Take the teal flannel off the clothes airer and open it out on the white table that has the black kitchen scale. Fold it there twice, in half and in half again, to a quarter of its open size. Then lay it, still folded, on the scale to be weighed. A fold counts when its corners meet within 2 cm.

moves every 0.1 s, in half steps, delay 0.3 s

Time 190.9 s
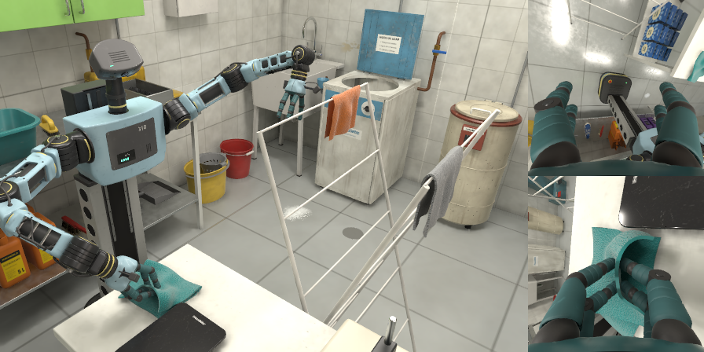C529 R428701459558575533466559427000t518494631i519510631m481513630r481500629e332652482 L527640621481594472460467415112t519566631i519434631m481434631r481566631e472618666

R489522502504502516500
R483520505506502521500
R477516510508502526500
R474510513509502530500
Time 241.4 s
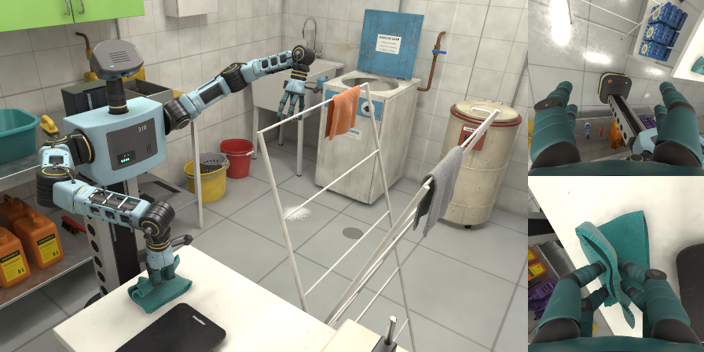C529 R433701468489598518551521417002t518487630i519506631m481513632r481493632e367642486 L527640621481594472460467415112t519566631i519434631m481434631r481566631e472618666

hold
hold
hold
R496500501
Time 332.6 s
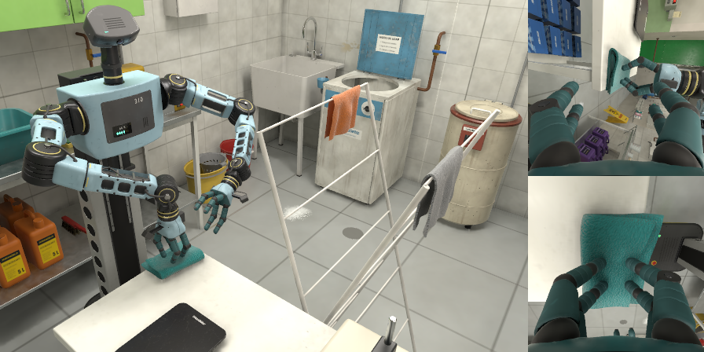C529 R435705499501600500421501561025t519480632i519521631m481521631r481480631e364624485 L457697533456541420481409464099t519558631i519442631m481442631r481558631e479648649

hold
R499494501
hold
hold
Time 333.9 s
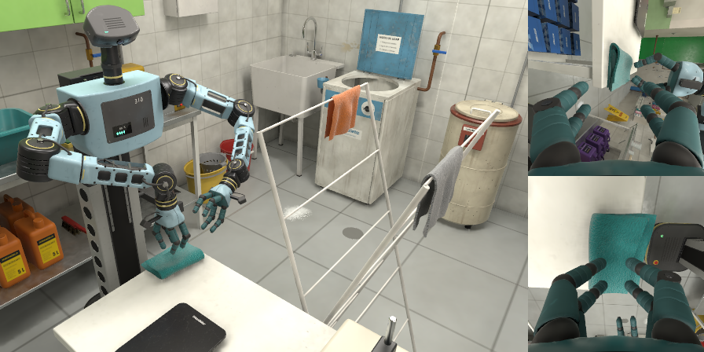C529 R436698500506600496421507561025t519480631i519521631m481520631r481480631e361621484 L454699535453539421480408466064t519540631i519459631m481458632r481541631e478651650

R505498506488502484500 L470520514494510503500t500488500i500512500m500512500r500488500
R504500507489502485500 L470520514496508504500t500488500i500512500m500513500r500487500
R504500507489500485500 L470520514497508503500t500494500i500506500m500512500r500494500
R504500507489500485500 L470520514497508503500t500496500i500506500m500507500r500494500
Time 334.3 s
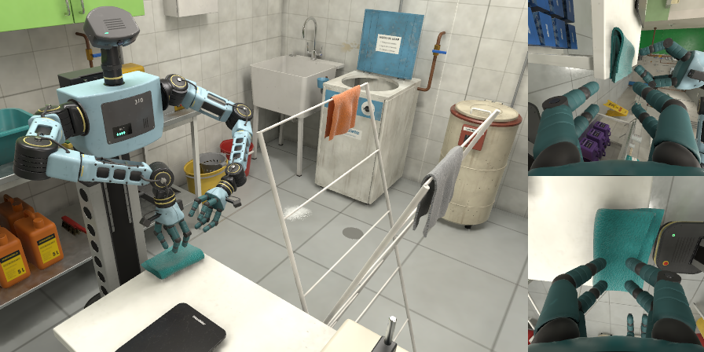C529 R437697500514598489422518561025t519480631i519521631m481520631r481480631e360619484 L449702537448536422480407470037t519526631i519473631m481470632r481528631e476655651

R504500507488500487500 L468520516497510503500t500497499i500504499m500504499r500496499
R504500507488502487500 L468520513496510504500t500493498i500510497m500508497r500490497
R504500507489502485500 L471518507t500499500i500501500m500501500r500498500
R504500507489502485500 L473516500496506501500t500502500
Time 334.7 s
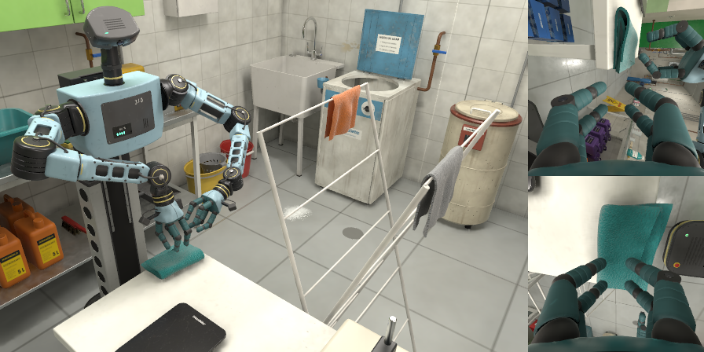C529 R438698501521596484424527559025t519480631i519521631m481520631r481480631e359619484 L445705539445534424481406473022t519519631i519480631m481481632r481520631e475658652

R504502507491500487500 L478512491t500503501r500503501
R503502506491500487500 L479510484m500499500
R501502504 L484510480e500504473
R500504503495500494500 L482508478e501504472
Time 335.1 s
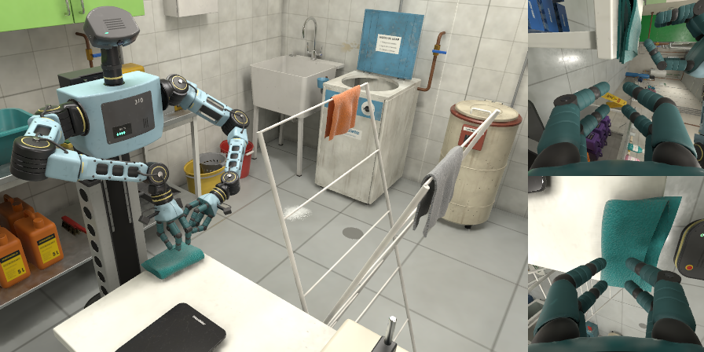C529 R440698502529593477428538558025t519480631i519521631m481520631r481480631e359620483 L440709539441531426481405476018t519518631i519483631m481483631r481517631e473662651

R500504503 L484508477
R500506503 L481510477
R499506501 L484508477
R499506501 L484510477
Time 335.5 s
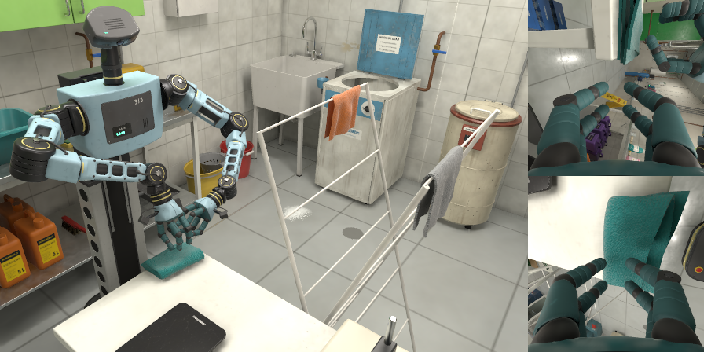C529 R440698502533591474429542557025t519480631i519521631m481520631r481480631e359621483 L437710536440531426481405476019t519518631i519482631m481482631r481518631e472662648

R497508503 L484508477
R497508503 L482508478
R497508503 L484508480
R499506501 L487508480
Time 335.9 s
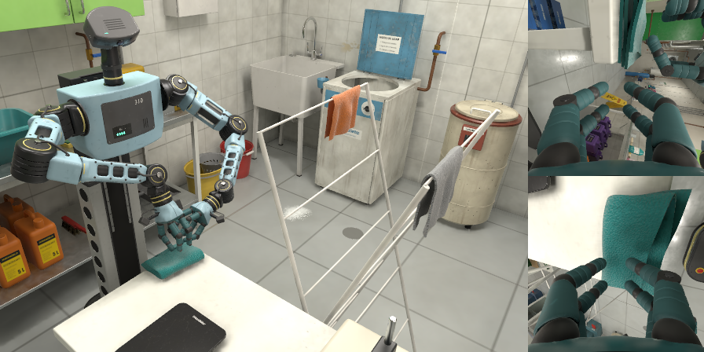C529 R440699503533590473429543556025t519480631i519521631m481520631r481480631e359621483 L435712532440531426481405476019t519518631i519482631m481482631r481518631e472664644

R499506501 L491506481
R499506501 L495506483
R499508501 L498504486
R499508501 L498504489
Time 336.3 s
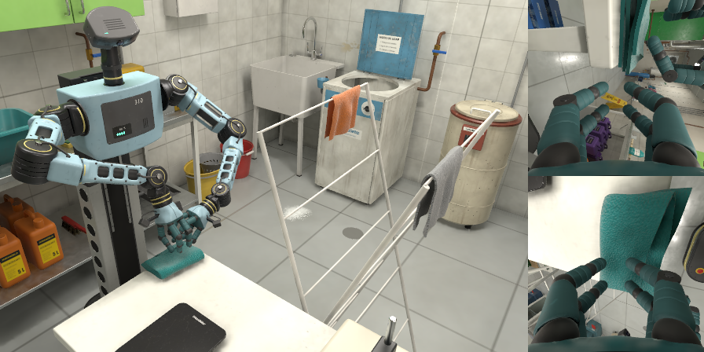C529 R440701503533590473429543556025t519480631i519521631m481520631r481480631e360622484 L432714528440531426481405476019t519518631i519482631m481482631r481518631e470666639

R499510501 L497502491
R499510501 L500500494
L500500497
R499504501
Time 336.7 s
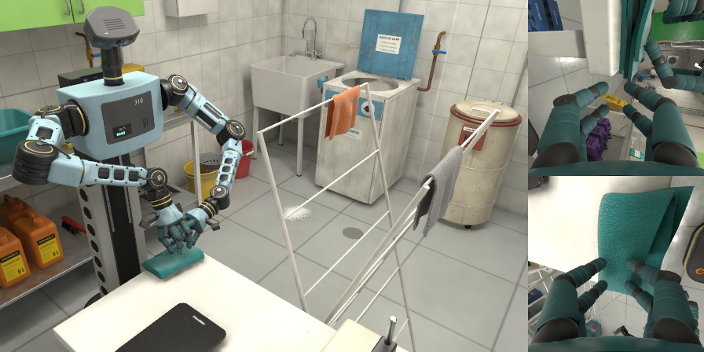C529 R440702503533590473429543556025t519480631i519521631m481520631r481480631e360623484 L432714526440531426481405476019t519518631i519482631m481482631r481518631e469667637

hold
hold
Ri500499500
hold
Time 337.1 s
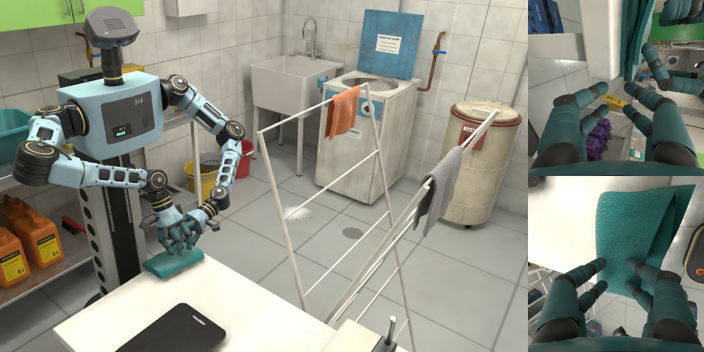C529 R440704503533590473429543556024t519480631i519520631m481520631r481480631e360623484 L432715525441531426481405476019t519518631i519482631m481482631r481518631e469667636

Ri500499499
hold
R499500501
R497502503
R496502504i500501500
R493502507
R491500508i500501501
R490500510
R488500511i500502501
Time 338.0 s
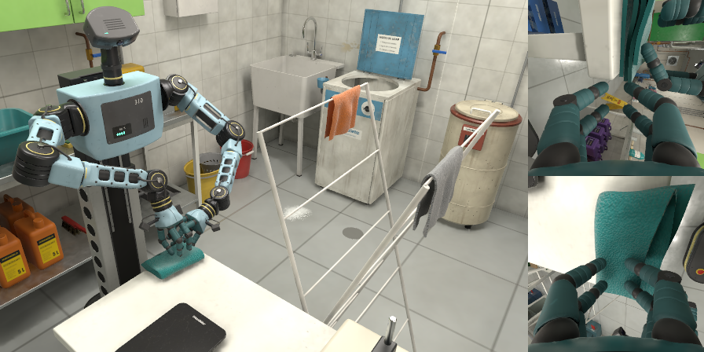C529 R440704503533590473429543556023t519480631i519519630m481520631r481480631e360624484 L432715525441531426481405476019t519518631i519482631m481482631r481518631e469667636

R488500511m500502501
R490500510e500494500
R491500508
R493498507m500503501
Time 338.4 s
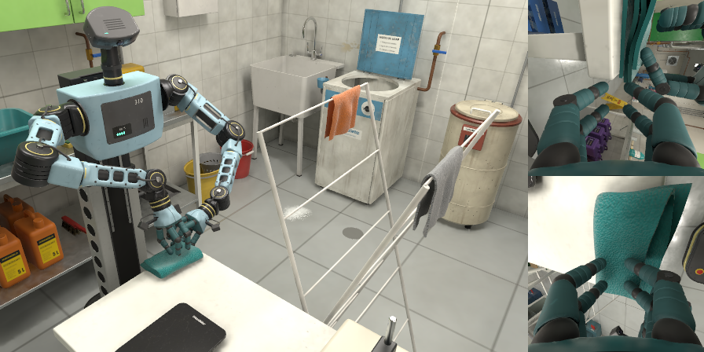C529 R438704504533590473429543556023t519480631i519519631m481519631r481480631e359624483 L432715525441531426481405476019t519518631i519482631m481482631r481518631e469667636

Ri500503501
hold
R499500501
hold
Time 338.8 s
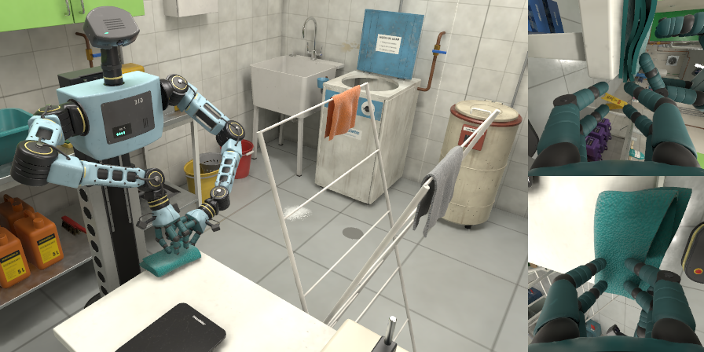C529 R437704505533590473429543556023t519480631i519519631m481519631r481480631e359623483 L432715525441531426481405476019t519518631i519482631m481482631r481518631e469667636

Rm500504500
hold
R501500499i500502500
R506500495
R513500491m500503501 Lt500501499
R516498488
R516498488
